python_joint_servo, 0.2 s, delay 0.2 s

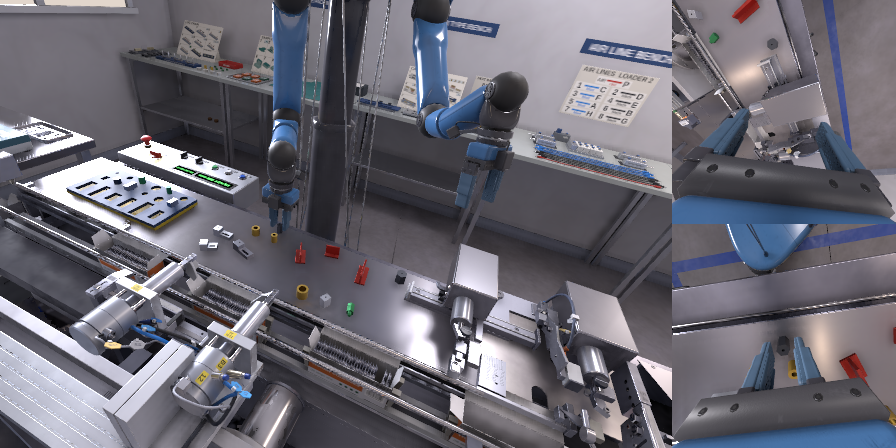R joints 7 -5 104 0 -99 26, 400 -253 934, 0 0 -100, 54 84 0, 30. L joints -5 39 87 0 -113 29, 661 161 1185, 21 -2 -98, -38 92 -10, 94. Torso joints 845. Base. Camera 1206 -318 1523, -78 23 -58, 20 97 12
right.servo_j([0.114, -0.094, 1.820, -0.003, -1.727, 0.458])
right.gripper.move(0.030)
left.servo_j([-0.095, 0.678, 1.511, -0.002, -1.977, 0.498])
left.gripper.move(0.094)
torso.move(0.845)
base.move(0.000, 0.000, 0.000)

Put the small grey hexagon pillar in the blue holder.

right.servo_j([0.112, -0.097, 1.797, -0.003, -1.700, 0.461])
right.gripper.move(0.000)
